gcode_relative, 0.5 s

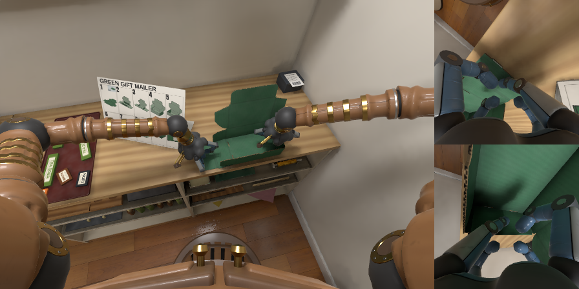R 646 -269 61, 38 -13 -91, 91 -9 40, 19, tips 0 -4 181, 35 0 133, 0 34 132, -34 0 132. L 550 86 7, 8 -26 -96, -27 93 -27, 2, tips 0 -12 169, 34 0 132, 0 -34 133, -34 0 132. Base. Head 1 57. Camera 102 3 824, 54 1 -84, 2 -100 0

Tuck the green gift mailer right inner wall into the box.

T1 G91 G1 X1.2 Y0.7 Z-5.0 A-10.4 B0.7 C-4.1 S12.5
T1 M100 (thumb) 0.0 3.0 -1.1
T2 G91 G1 X-0.3 Y-0.5 Z0.2 A0.0 B0.0 C0.0 S47.9
T2 M100 (thumb) 0.0 1.0 0.1
M100 (base) 0.1 -0.4 -0.1
